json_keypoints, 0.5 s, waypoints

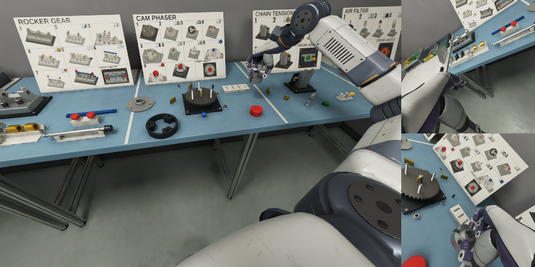R 506 -522 113, 0 0 -100, 100 6 0, 11, tips 17 28 107, 19 64 109, 6 44 66, -9 41 58, -21 40 53. L 400 399 165, 0 0 -100, -100 0 0, 96, tips 15 12 123, 21 -106 124, 4 -106 125, -13 -107 122, -28 -104 102. Base. Head -31 46. Camera 119 -41 384, 60 -35 -72, -51 -86 0
{"right": {"points": [506.0, -521.3, 232.9, 490.6, -522.7, 112.9, 521.5, -520.8, 112.9], "thumb": [17.4, 27.9, 106.9], "index": [19.0, 64.1, 108.5], "middle": [6.1, 43.8, 65.8], "ring": [-9.5, 40.6, 58.1], "little": [-21.3, 40.1, 52.6]}, "left": {"points": [399.6, 399.3, 284.8, 341.5, 399.3, 164.8, 457.5, 399.4, 164.7], "thumb": [15.1, 12.0, 123.1], "index": [21.1, -105.7, 124.2], "middle": [4.0, -106.2, 125.3], "ring": [-12.5, -106.9, 121.5], "little": [-28.1, -104.4, 102.2]}, "base": [0.0, 0.0, 0.000], "head": [-0.532, 0.801]}

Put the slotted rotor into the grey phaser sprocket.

{"right": {"points": [556.7, -415.4, 237.8, 548.3, -421.7, 117.8, 565.1, -410.9, 117.8], "thumb": [18.3, 40.0, 101.6], "index": [20.1, 51.4, 101.6], "middle": [6.1, 44.3, 63.4], "ring": [-10.5, 41.8, 56.7], "little": [-21.3, 41.1, 51.2]}, "left": {"points": [399.7, 399.9, 284.4, 341.6, 399.8, 164.5, 457.6, 399.9, 164.4]}}
